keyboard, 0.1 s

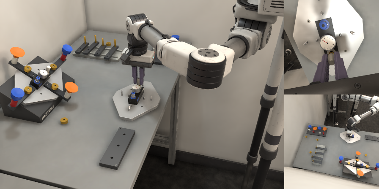R -18 642 1042, 0 100 0, -96 0 29, 12. Base. Camera 1573, 0 56 83, 100 1 0

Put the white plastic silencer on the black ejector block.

> a1 f4 s1 x12
